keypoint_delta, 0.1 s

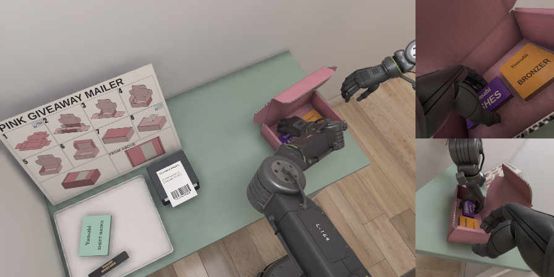R 439 843 516, -19 97 -17, -97 -21 -11, 29, tips 13 18 105, 18 60 105, 3 60 105, -10 61 102, -23 62 92. L 272 942 441, 0 100 0, 57 -1 -82, 56, tips 12 -5 105, 18 -73 105, 3 -73 106, -11 -73 102, -23 -75 92. Base. Camera 1738, 0 91 41, 100 0 0

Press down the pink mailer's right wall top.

R479511494515503523509506502t500500500i500500499m500500500l500500500 L500500500503500496498500503t500500500i500500500m500499500r500500500l500500500 B500500500
